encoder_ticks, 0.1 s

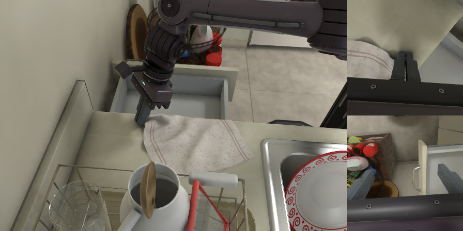R joints 146 11 -102 97 -84 55 173, 375 8 1113, 0 0 -100, 0 100 0, 110. L joints -62 144 52 70 -70 6 -24, 655 362 926, 29 25 -92, 55 -83 -5, 2. Torso joints 622. Camera 536 825 1490, 5 -65 -76, -100 -9 1
3713,2169,886,3149,1094,2669,4016,110,1341,3692,2640,2849,1247,2120,1771,2,622

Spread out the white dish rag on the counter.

3713,2168,885,3147,1094,2669,4015,110,1336,3696,2637,2843,1245,2124,1768,0,622
